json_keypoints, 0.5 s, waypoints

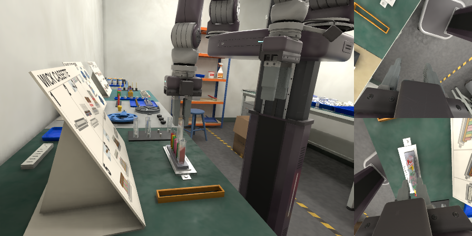R 392 2 133, 0 0 -100, 92 -38 0, 18. L 267 192 232, 0 0 -100, -100 -8 0, 50. Base. Camera 746 456 284, -58 -78 -24, -81 59 6
{"right": {"points": [391.8, 1.6, 252.9, 374.2, 9.0, 132.9, 409.1, -5.4, 132.8]}, "left": {"points": [266.9, 192.1, 352.0, 232.1, 189.3, 232.0, 302.1, 195.1, 232.1]}, "base": [0.0, 0.0, 0.000]}

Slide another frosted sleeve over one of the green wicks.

{"right": {"points": [390.7, 1.3, 249.8, 374.5, 8.2, 129.8, 406.7, -5.1, 129.7]}, "left": {"points": [267.7, 191.9, 352.1, 232.2, 188.4, 232.3, 302.2, 194.4, 232.0]}}
